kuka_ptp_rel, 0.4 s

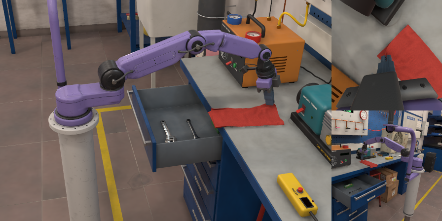R joints -3 0 68 42 0 54 44, 734 37 287, 27 1 -96, -64 -75 -19, 2. Camera 0 -1280 1136, 20 83 -53, 97 -23 1

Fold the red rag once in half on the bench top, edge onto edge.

PTP_REL {A1 -1.11, A2 -0.10, A3 2.79, A4 -2.25, A5 -0.16, A6 -2.03, A7 3.22}
GRIP(0.3)
